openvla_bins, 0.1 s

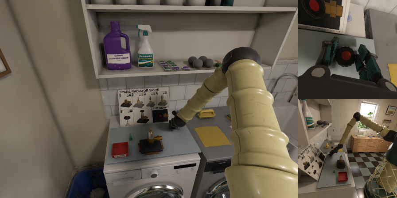R 202 200 1111, 2 29 96, 100 1 -2, 54. Camera 760, 0 -87 -49

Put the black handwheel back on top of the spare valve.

127 124 125 128 128 128 102
